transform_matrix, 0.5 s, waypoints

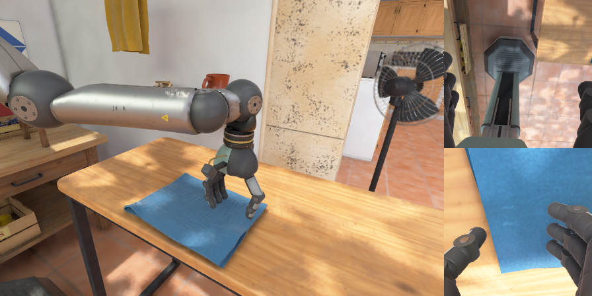R 411 -733 831, -1 3 -100, 9 100 3, 64, tips 0 -44 145, 23 38 147, 0 38 147, -23 38 147. L 482 -64 1313, 0 0 -100, 0 -100 0, 126, tips 0 76 145, 23 -74 147, 0 -74 147, -23 -74 147. Camera 18 -933 1154, 79 47 -39, 52 -86 2
right matrix: -0.996 0.090 -0.007 0.411 0.090 0.996 0.026 -0.733 0.010 0.025 -1.000 0.831; gripper: 0.064; thumb: 0.000 -0.044 0.145; index: 0.023 0.038 0.147; middle: 0.000 0.038 0.147; ring: -0.023 0.038 0.147
left matrix: 1.000 -0.001 -0.002 0.482 -0.001 -1.000 0.002 -0.064 -0.002 -0.002 -1.000 1.313; gripper: 0.126; thumb: 0.000 0.076 0.145; index: 0.023 -0.074 0.147; middle: 0.000 -0.074 0.147; ring: -0.023 -0.074 0.147

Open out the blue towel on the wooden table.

right matrix: -1.000 0.012 -0.008 0.411 0.012 1.000 0.026 -0.750 0.008 0.026 -1.000 0.832; gripper: 0.062; thumb: 0.000 -0.041 0.145; index: 0.023 0.039 0.147; middle: 0.000 0.039 0.147; ring: -0.023 0.039 0.147
left matrix: 1.000 -0.001 -0.001 0.482 -0.001 -1.000 0.001 -0.064 -0.001 -0.001 -1.000 1.313
